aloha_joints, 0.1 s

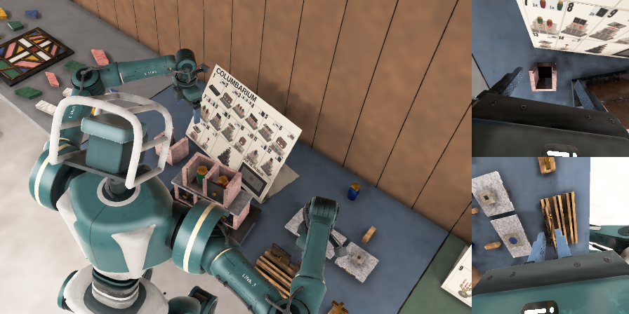R joints 64 126 -58 131 -72 88 -65, 202 -460 170, 0 0 -100, -96 27 0, 20. L joints 102 21 -91 75 -80 96 -157, 531 95 191, 1 0 -100, -51 -86 0, 104. Torso joints 345. Base. Camera -486 -507 1308, 61 25 -75, 42 -91 4
[1.786, 0.374, -1.589, 1.309, -1.399, 1.678, -2.735, 0.94, 1.113, 2.199, -1.010, 2.293, -1.254, 1.531, -1.135, 0.18, 0.345, 0.000, 0.000, 0.000]

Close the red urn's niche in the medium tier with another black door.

[1.786, 0.374, -1.589, 1.309, -1.399, 1.678, -2.735, 0.94, 1.089, 2.182, -1.122, 2.296, -1.341, 1.426, -1.138, 0.18, 0.345, 0.000, 0.000, 0.000]
